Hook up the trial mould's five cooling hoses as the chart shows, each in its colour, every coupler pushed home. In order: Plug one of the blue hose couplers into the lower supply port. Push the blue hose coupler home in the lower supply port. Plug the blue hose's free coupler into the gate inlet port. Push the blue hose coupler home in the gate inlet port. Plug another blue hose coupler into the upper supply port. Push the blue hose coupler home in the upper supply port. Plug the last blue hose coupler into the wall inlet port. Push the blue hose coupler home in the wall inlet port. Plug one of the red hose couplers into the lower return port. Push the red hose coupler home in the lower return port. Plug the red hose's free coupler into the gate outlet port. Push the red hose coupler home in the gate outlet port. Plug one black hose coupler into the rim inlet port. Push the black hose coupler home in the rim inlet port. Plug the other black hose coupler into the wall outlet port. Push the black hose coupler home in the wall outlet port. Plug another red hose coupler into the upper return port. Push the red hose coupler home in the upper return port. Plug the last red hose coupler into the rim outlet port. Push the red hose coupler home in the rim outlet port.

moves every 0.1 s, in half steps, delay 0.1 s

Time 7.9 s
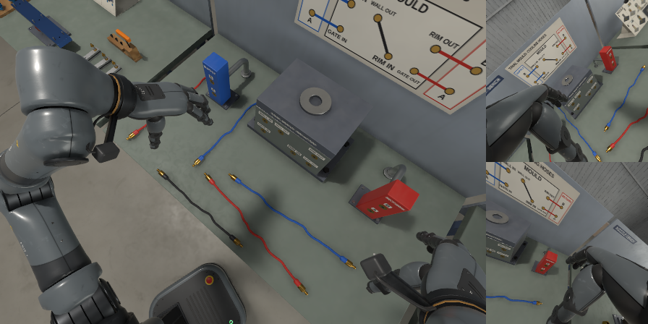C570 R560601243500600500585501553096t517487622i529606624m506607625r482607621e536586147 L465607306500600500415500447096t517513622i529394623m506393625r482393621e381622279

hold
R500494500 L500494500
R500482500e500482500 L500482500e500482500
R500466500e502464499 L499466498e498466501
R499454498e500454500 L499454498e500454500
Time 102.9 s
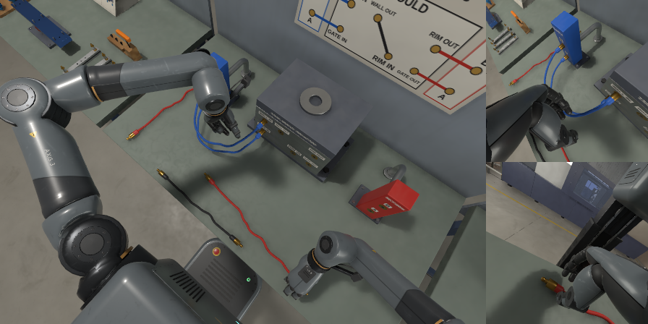C570 R541708224502599487425493435030t517524624i526570625m506570625r487540567e587604194 L490663335545584469556446437030t517477623i526430624m506430624r487460567e397599313

R500500500
R500500500t500504500i500497500m500497500
R501504497500502500500t500505499m500498499
R503508497t501516496i499493498m500493497r500500498
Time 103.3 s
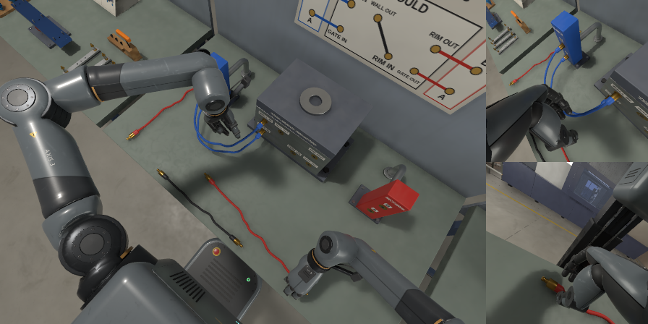C570 R541708224502599487425493435027t517525624i526569625m506569625r487540567e587605194 L490663335545584469556446437030t517477623i526430624m506430624r487460567e397599313

R504508494500504500500t500502500i500499500m500499500r500501500
R506508493t501509498i500495499m500495499r500500498
R504510494500504500500t500493502i500501501m500501502r500500501
R505510496t500495501
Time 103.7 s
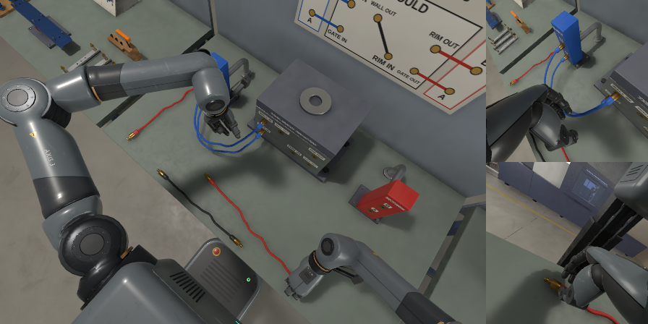C570 R542710222502599486423493437013t517534622i525564624m506564623r487540565e587606193 L490663335545584469556446437030t517477623i526430624m506430624r487460567e397599313

R505508496500502500500
R502508495500502500500
R501510497
R500512500
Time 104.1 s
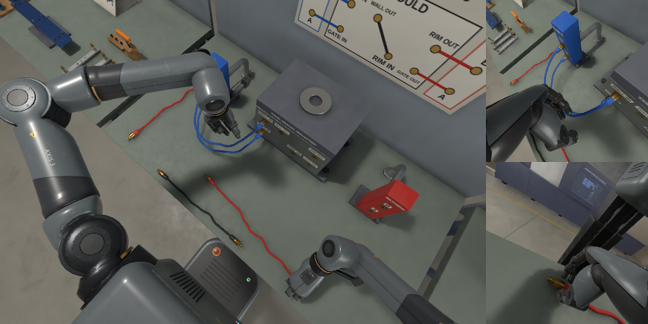C570 R543712222502599486422493438021t517528623i525566625m506566625r487540567e587607192 L490663335545584469556446437030t517477623i526430624m506430624r487460567e397599313

R500512500
R500512500
R500500500
hold
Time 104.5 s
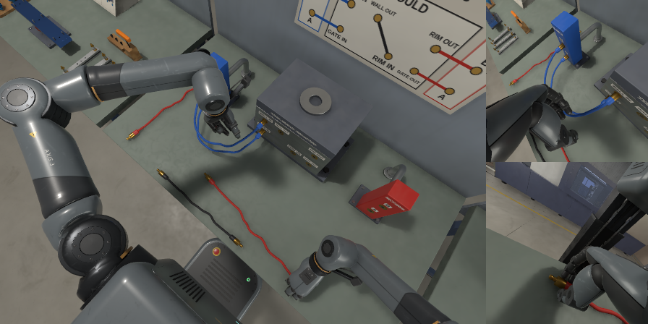C570 R543714222502599487422493438021t517529623i525566625m506566625r487540567e587608193 L490663335545584469556446437030t517477623i526430624m506430624r487460567e397599313

hold
hold
hold
hold
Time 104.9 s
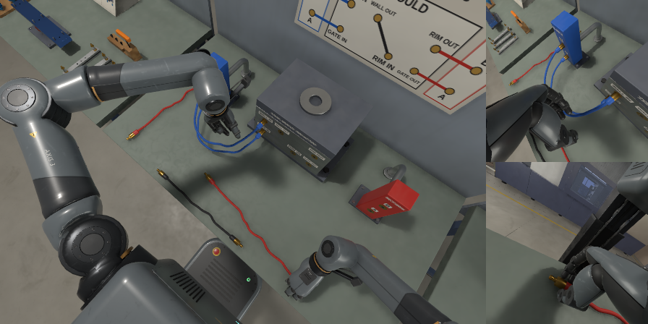C570 R543714222502599486422493438021t517528623i525566625m506566625r487540567e588608193 L490663335545584469556446437030t517477623i526430624m506430624r487460567e397600313

hold
Rt499499501
hold
hold
